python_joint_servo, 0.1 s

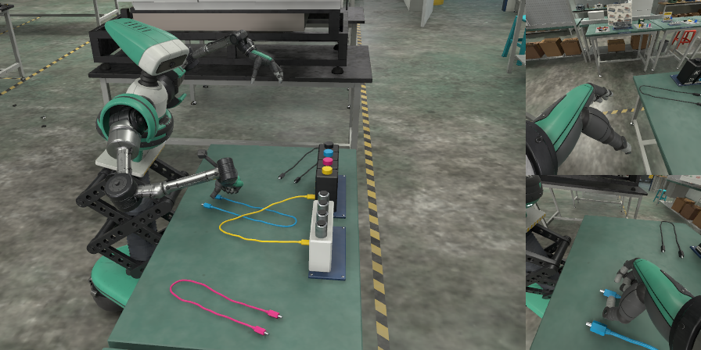R joints 35 64 -11 100 114 -99 -36, 406 -297 843, -47 17 -87, 34 94 0, 18, tips 17 24 106, 17 70 108, 7 43 74, -10 40 66, -22 39 60. L joints 101 94 -59 120 100 -65 52, 493 300 1046, 12 -53 -84, -98 -21 -1, 96, tips 15 12 123, 21 -106 124, 4 -106 125, -13 -107 122, -28 -104 102. Torso joints 146. Base. Camera 807 -1812 1754, -14 87 -48, 99 15 -3
right.servo_j([0.609, 1.124, -0.194, 1.737, 1.996, -1.733, -0.636])
right.gripper.move(0.018)
right.move_thumb(0.017, 0.024, 0.106)
right.move_index(0.017, 0.070, 0.108)
right.move_middle(0.007, 0.043, 0.074)
right.move_ring(-0.010, 0.040, 0.066)
right.move_little(-0.022, 0.039, 0.060)
left.servo_j([1.765, 1.642, -1.037, 2.096, 1.744, -1.131, 0.915])
left.gripper.move(0.096)
left.move_thumb(0.015, 0.012, 0.123)
left.move_index(0.021, -0.106, 0.124)
left.move_middle(0.004, -0.106, 0.125)
left.move_ring(-0.013, -0.107, 0.122)
left.move_little(-0.028, -0.104, 0.102)
torso.move(0.146)
base.move(0.000, 0.000, 0.000)

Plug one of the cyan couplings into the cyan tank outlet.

right.servo_j([0.609, 1.123, -0.195, 1.736, 1.994, -1.732, -0.636])
right.gripper.move(0.017)
right.move_thumb(0.017, 0.025, 0.106)
right.move_index(0.017, 0.068, 0.108)
right.move_ring(-0.010, 0.041, 0.066)
right.move_little(-0.021, 0.039, 0.060)
